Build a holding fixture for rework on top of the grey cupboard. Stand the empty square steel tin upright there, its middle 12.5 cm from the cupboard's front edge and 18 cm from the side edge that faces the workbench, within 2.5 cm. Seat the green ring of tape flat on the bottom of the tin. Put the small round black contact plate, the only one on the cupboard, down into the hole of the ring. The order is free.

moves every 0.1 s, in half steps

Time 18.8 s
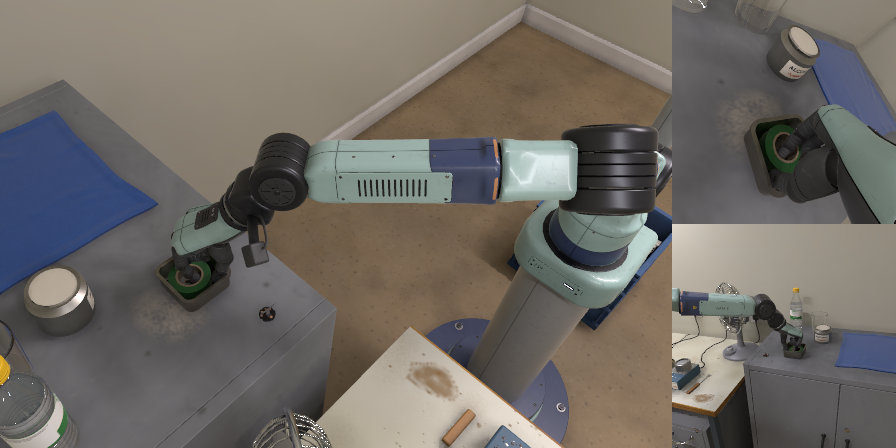C550 R466680373500600500400500498007t515533625i516563626m507545564r490541558l478541552e587613369

R500460500l501500501
R503444498m500499504r500500503l500500503e510490501
R507440496500502500500m500500504r500500504l500500503
R517454490500514500500i500499500m500499506l500500503
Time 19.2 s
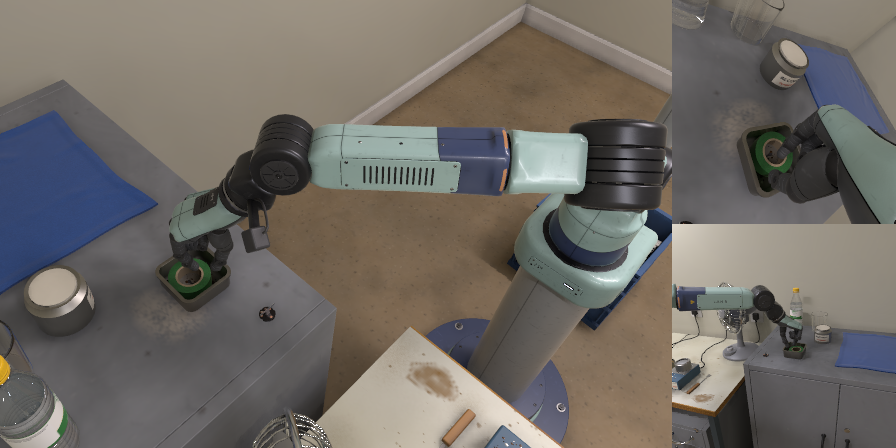C550 R466672373500600500400500499006t515532625i516563626m507545569r490541562l478541555e588611369

R526472485500526500500m500499505r500501503
R536490479500538500500m500499504r500500502l501498503
R542500477502542499500r500500502l501498503
R547504474502544499500m500500502
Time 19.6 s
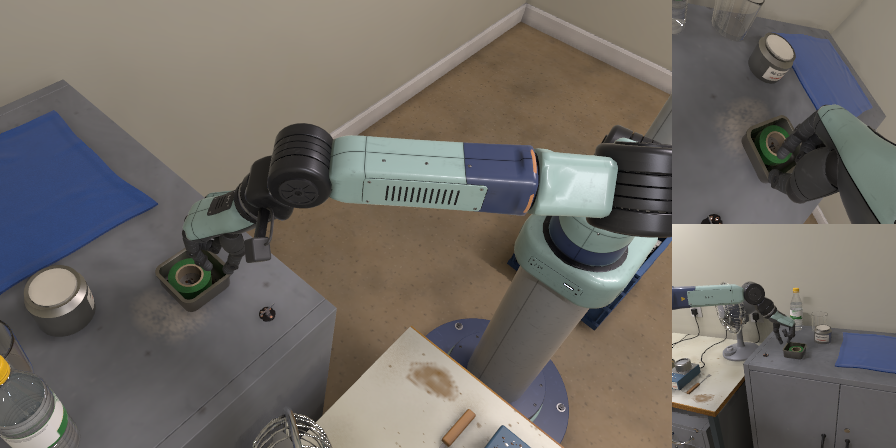C550 R472670370500600500402500520005t515532625i516562626m507543573r490541565l479539559e595613363

R547506474502546499500r500499501
R546506472500546500500r500499501
R547506474500546500500
R547506474500544500500e534546455
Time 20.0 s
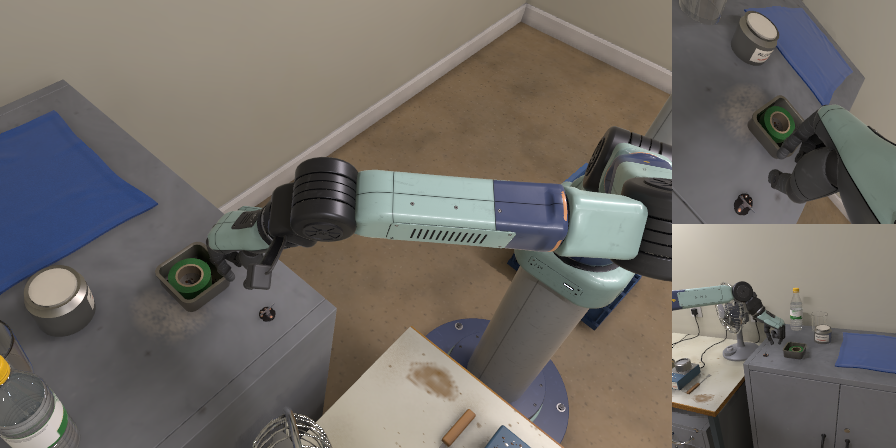C550 R480671366500600499411500545005t515532625i516562626m507543575r490540566l479539559e602619354

R547506474502544499500
R546508472502544499500
R543506474502540499500
R530504484500528500500
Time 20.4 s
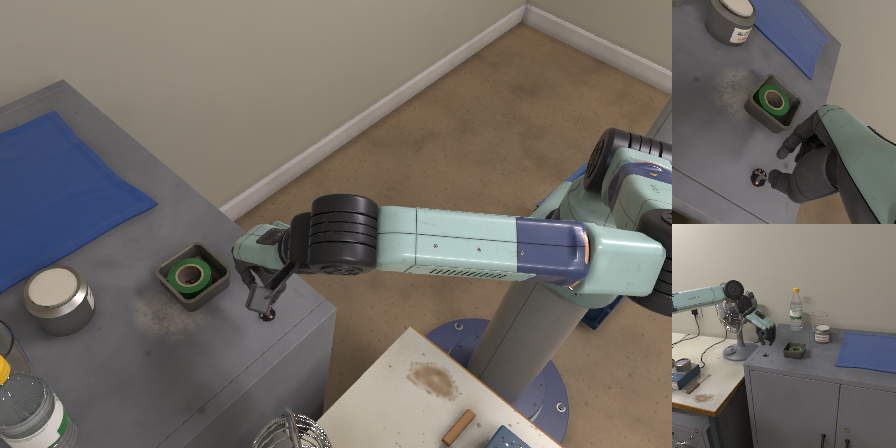C550 R488672361500600500424500565005t515532625i516562626m507543575r490540566l479539559e607627348

hold
hold
hold
hold
R500514500
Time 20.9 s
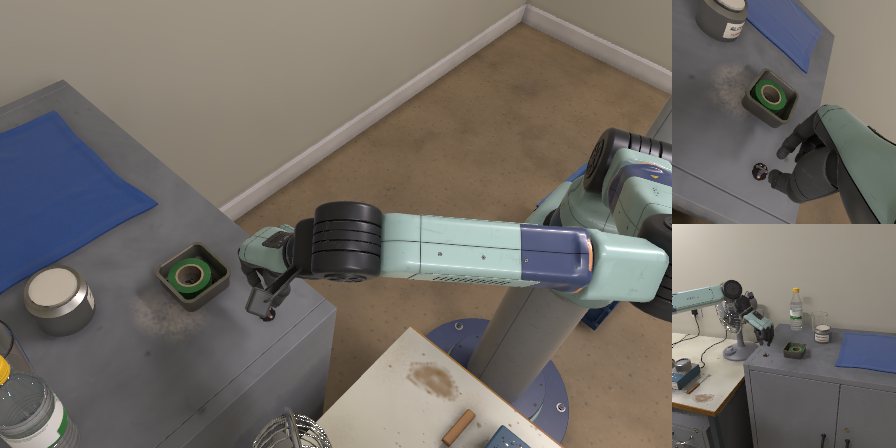C550 R489672361500600500427500568005t515532625i516562626m507543575r490540566l479539559e607628347

R499528498
R501540497
R501540497
R500540500
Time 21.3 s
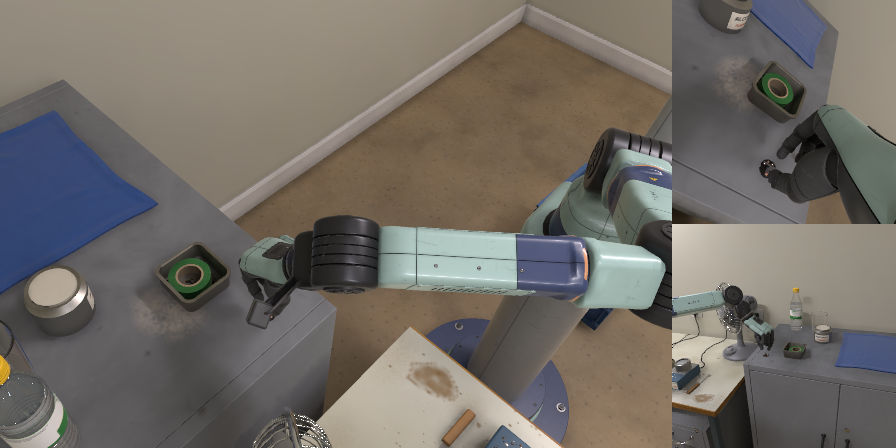C550 R489678361500600500427500568005t515532625i516562626m507543575r490540566l479539559e608630346

R501536502
R500526500
hold
R500504500
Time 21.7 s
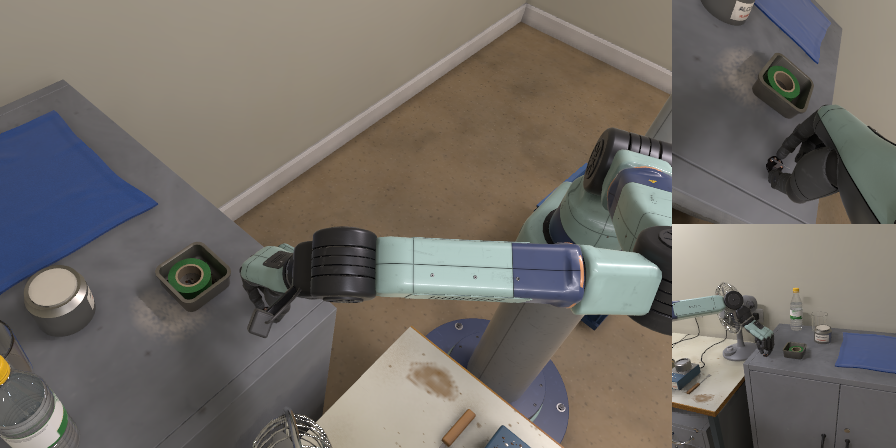C550 R489682361500600500426500568005t515532625i516562626m507543575r490540566l479539559e608631345

hold
hold
Rt500506500i500493500
hold
Rt500506500i501492500
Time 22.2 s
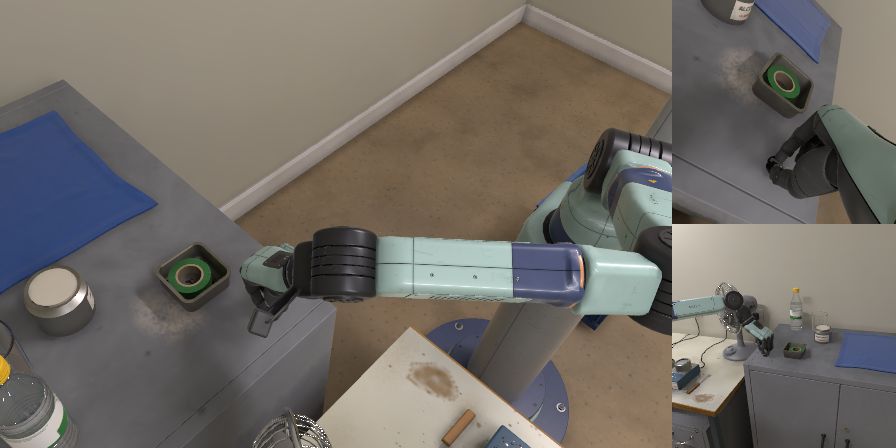C550 R489682361500600500427500568000t515537625i516556626m507543575r490540566l479539559e608631345

Rt500506500i501493499
R500488500t500505500i501495499e500502500
R500468500t501505498i501494498m500500499r500500499
R491446505t501506497i501493497m500500497r500500497l501501498
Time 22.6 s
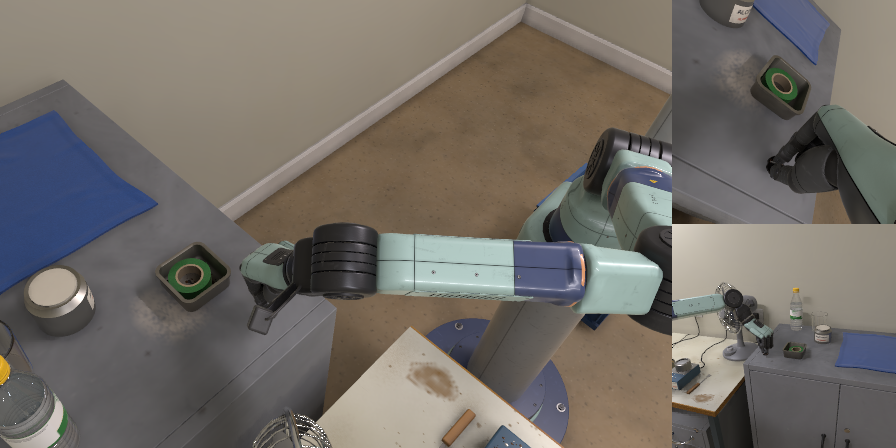C550 R489679361500600500427500568000t515538625i517551625m507543574r490540565l479539559e608631345

R477428512500498500500t501507497i501495498
R449436523500496500500t501507497i500498499m500500497r500500497l501500497
R418458535500492500500m500500497r500500497l500500498
R393484547500492500500e394510553
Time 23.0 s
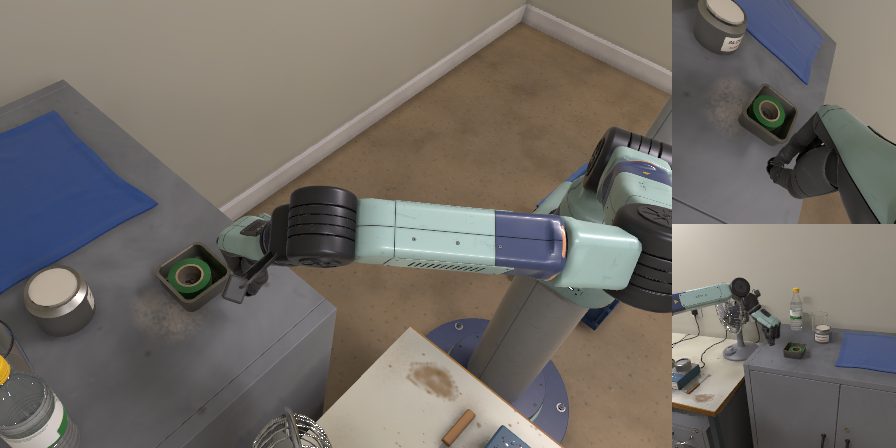C550 R480670365500600500425500566000t515537625i517550625m507543570r490540561l479539556e601627350

R383496550500490500500m500500497r500501498l500501498
R391502548500492500500
R411502541500492500500
R437502528t502508498m500501498r500501499
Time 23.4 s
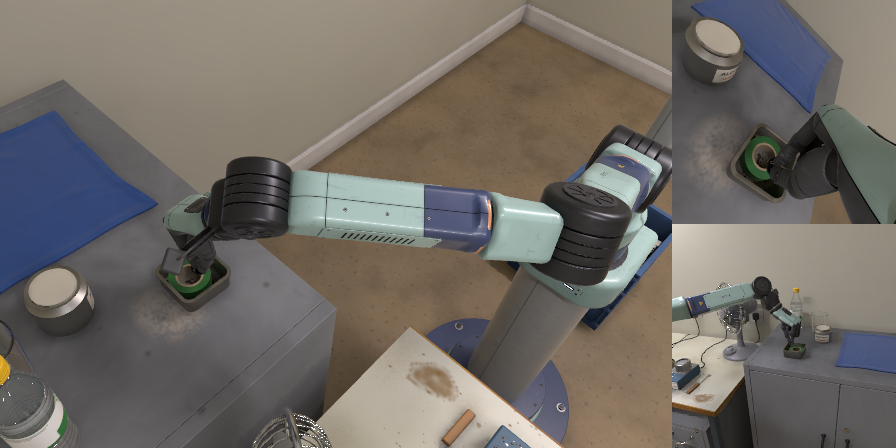C550 R463670372501600501422500562000t515537624i517550625m507544567r490541560l479540554e582630360

R465502516
hold
hold
hold
hold
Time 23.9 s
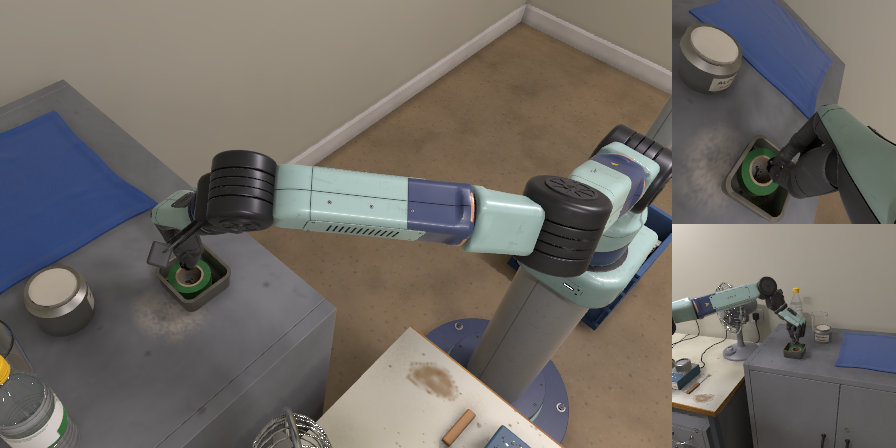C550 R460670374500600500421500562000t515537625i517550625m507544566r490542559l479540554e578631363

R501518497
R498534497
R500548496
R499546498
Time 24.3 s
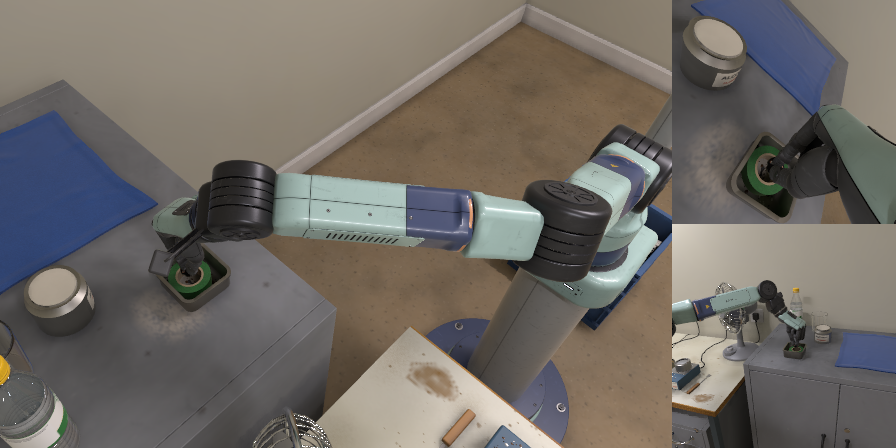C550 R460673373500600500421500562000t515537625i517550625m507544566r490542559l479540554e578633362

R499540498
R500532500
R500520500
hold
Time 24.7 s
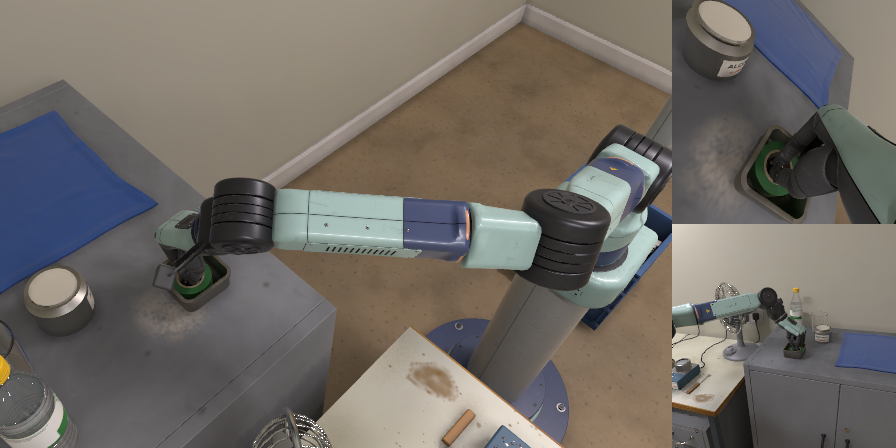C550 R459680373500600500421500562000t515537625i517550625m507544566r490542559l479540554e579635361

R500504500
Re501508497
hold
hold
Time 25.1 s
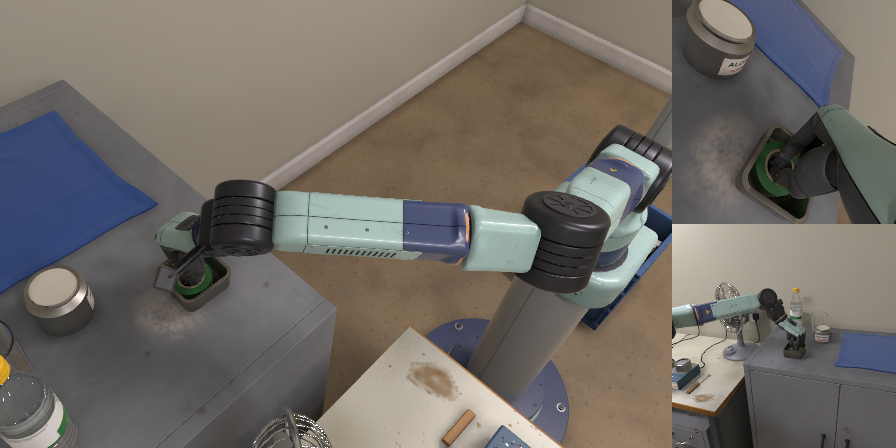C550 R460680373500600500421500562000t515537625i517550625m507544566r490542559l479540554e579636361

hold
hold
Rt501504499i500499500
R500498500t500501500i500501500
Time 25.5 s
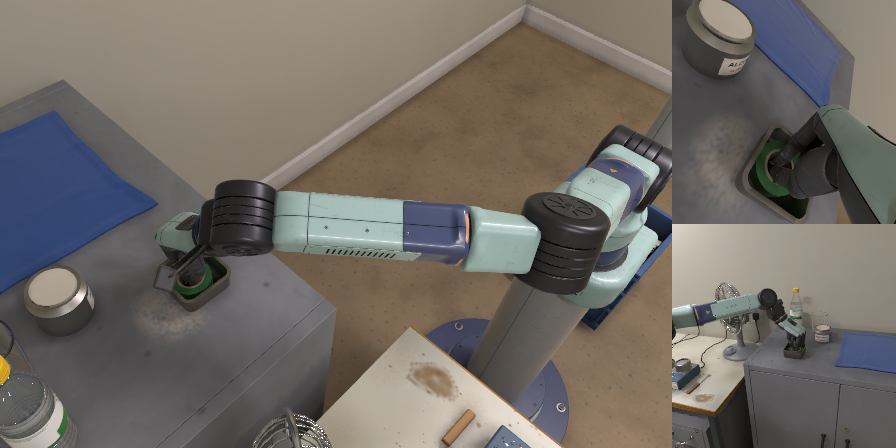C550 R460680373500600500421500562000t515537625i517550625m507544566r490542559l479540554e579636361

Rt500498500i500502501
Rt500496500i499504501
Rt500494500i498513502m500500502r500500502l500500501
Rt500495499i498511500m500499505r500498503l500500502
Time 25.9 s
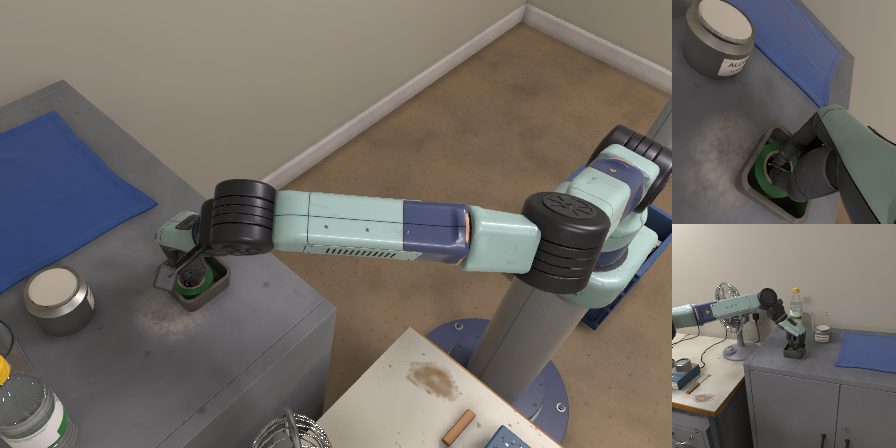C550 R460680373500600500421500562000t515535624i516553626m507544567r490541561l478540555e579636361

Rt500494500i498513501m500500506r500499505l500500503
Ri499510498m500500505l500500502
Rt500491501i499511499r500500502l500500502
Rt500496501i500504501m499499502r500500502l501499503
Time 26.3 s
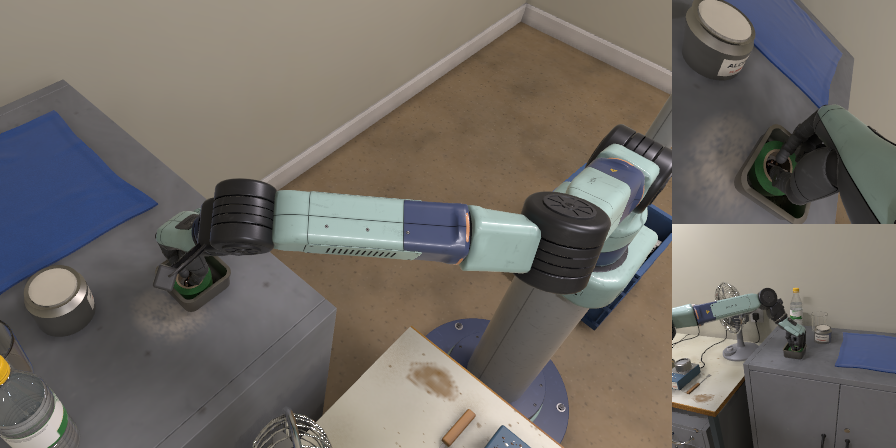C550 R460680373500600500421500562000t516536623i517555622m507544573r490540565l478540558e579636361

Rt500501500i500498502m500499499r500500499l501499500
Rm500500497r500500497l500500498
Rt500502500m500500497l500500497
R500500500m500500497r500500497l500500498
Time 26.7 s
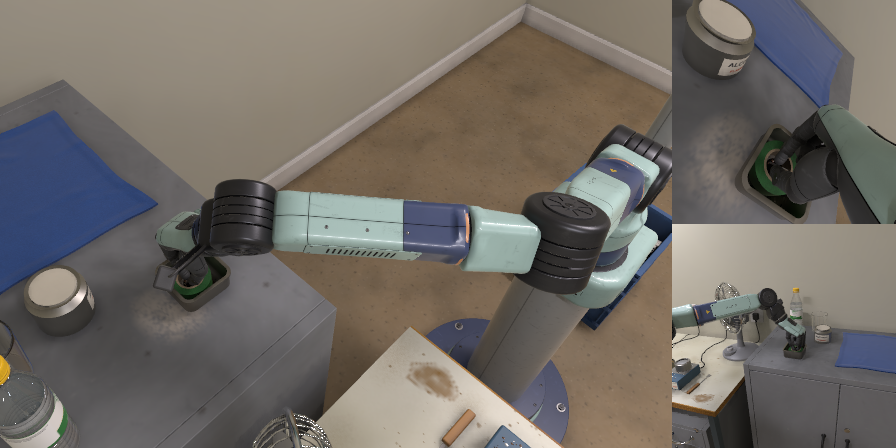C550 R460680373500600500421500562000t516537623i517553624m506544571r490540563l478540557e579636361

R500498500t500500501i500501500m500500497r500501498l500501498
R500496500
hold
Rt499499501i499505502m500500506r500499505l501499505
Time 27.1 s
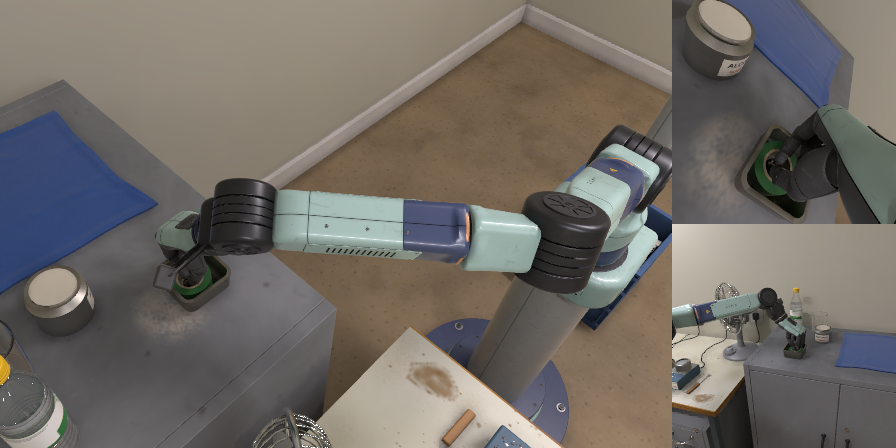C550 R460680373500600500421500562000t516537624i517554624m507544568r490541561l478541555e579636361

Rl501498504
Ri499504501
Rt500498501l500500501
Rt500497501i499504501
R500498500t500503500i500498501
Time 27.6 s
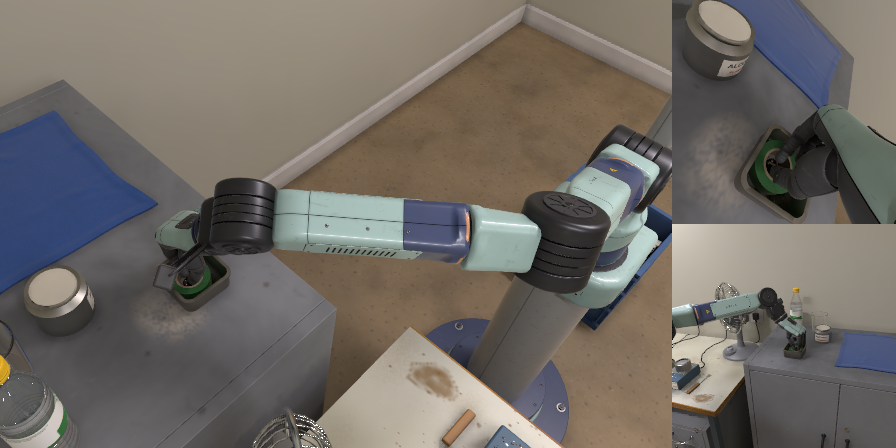C550 R460680373500600500421500562000t515538624i516556625m506544574r490540566l479539559e579636361

R500484500t500504500i500497501
R500466500t500504500i501495500
R500450500t500501500
R498448501t500506498i501492497m500500498r500501499l500500499
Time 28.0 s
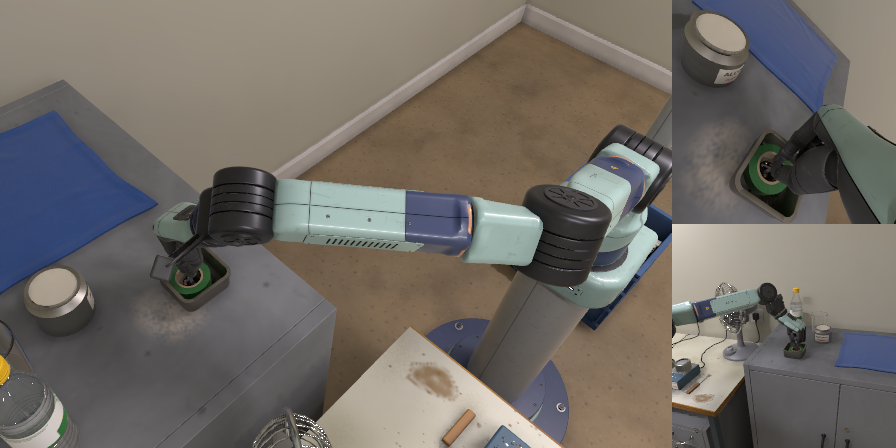C550 R460675373500600500421500562000t515540625i517553626m506544574r490540566l479539559e579634362

R500462500i501492497m500500497r500500497l500500497
R500480500i501493498m500500497
Rt501506498m500500497r500500497l501500497
Rt501504499i501495499m500500497r500500497
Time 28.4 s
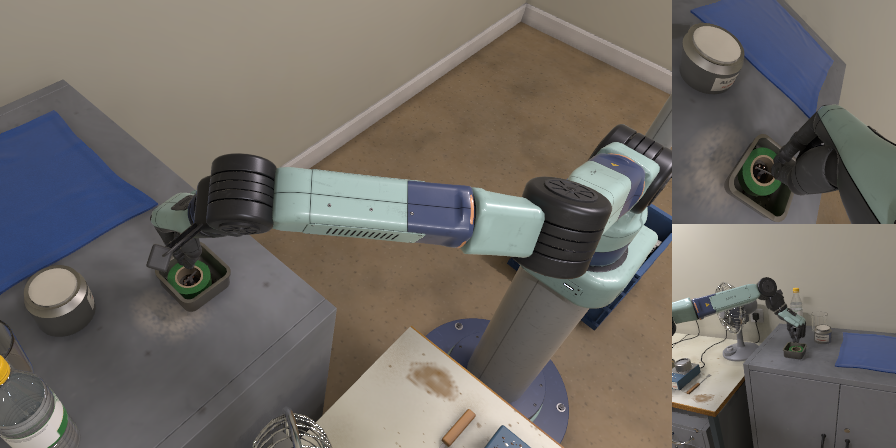C550 R460670373500600500421500562000t515541624i517551626m507544570r490540562l479539556e578632363

Ri501495498m500500497r500501498l500501498
hold
R503492501t500502499i500499500l500501500
R511480503t500492500i499512502m500500503r500500502l500500502
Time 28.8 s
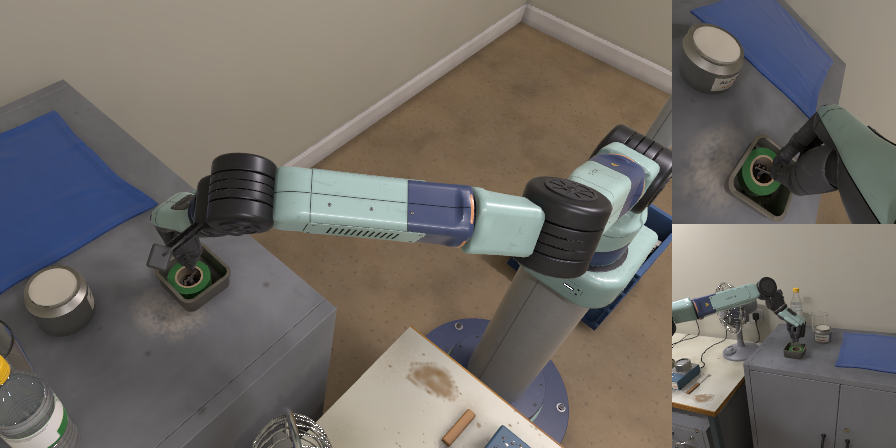C550 R460670373500600500421500562000t515539625i517550625m507544568r491541561l479540555e578632363

R523462507t500481500i498523502m500500506r499501504
R534444510t500478499i498526500r499500504
R542432512t500485499i499519498m500500503l500500502e538460489
R546424515i500509498e540458493
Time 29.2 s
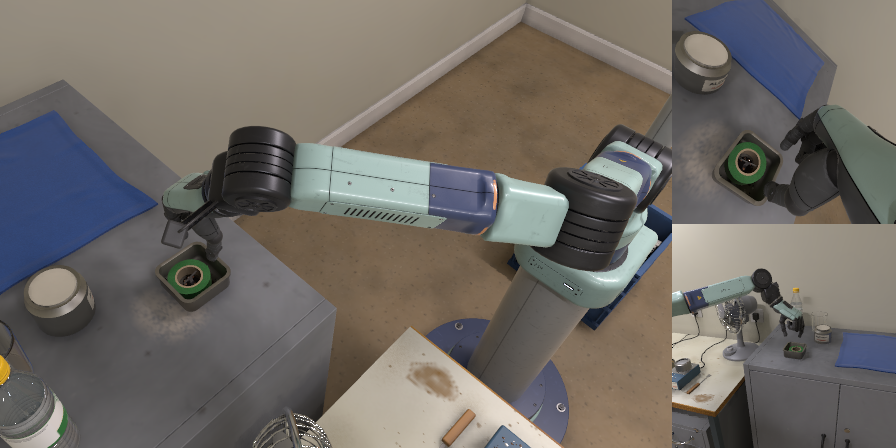C550 R464662374500600500421500562026t515518624i515575626m507544574r490541565l478540557e583626362

R543428514t500498500r500499501l500500502e536462495
R537440511i500499500
R526458508
R514478504l501499501
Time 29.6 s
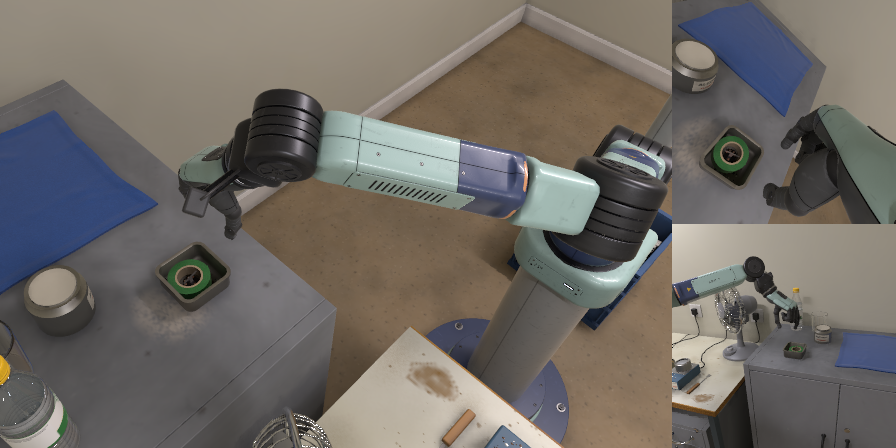C550 R471652377500600500421500562029t515516624i515577626m507544574r490540566l478540559e588621362

hold
hold
hold
hold
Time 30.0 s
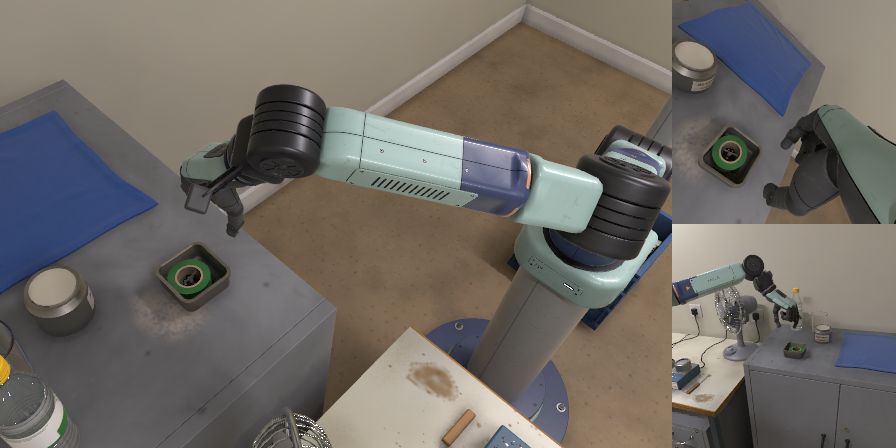C550 R471650377500600500421500562029t515516624i515576626m507544574r490540566l479539560e589620362

hold
hold
hold
hold
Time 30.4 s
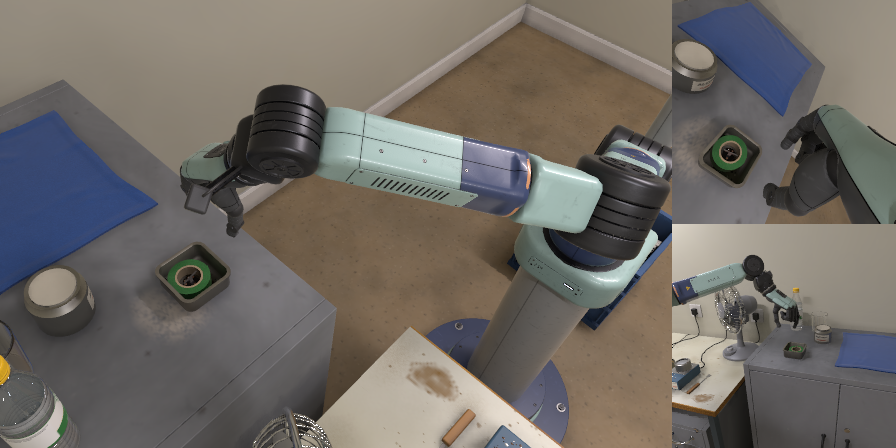C550 R471650377500600500421500562029t515516624i515576626m507544574r490540566l479539560e589620362

done
